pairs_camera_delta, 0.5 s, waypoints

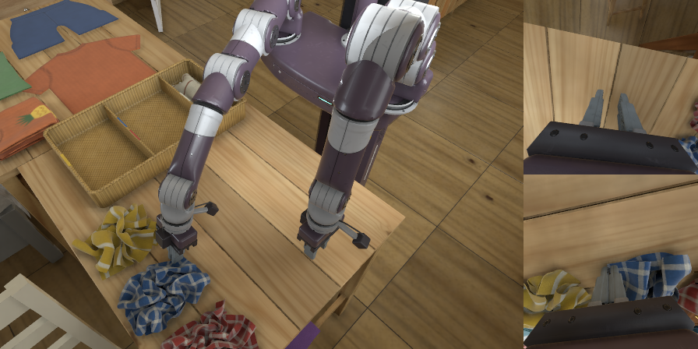R -212 199 875, -18 73 66, 69 57 -44, 4. L 126 171 831, 0 61 79, -73 54 -42, 28. Base. Camera 831, -1 -61 -79

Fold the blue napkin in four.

R: position x=+3 y=-16 z=-12 rotation rx=-0.3 ry=-0.3 rz=+0.3 grip=-4 | L: position x=+0 y=+0 z=+0 | base forward=+0 left=+0 turn_left=+0.0
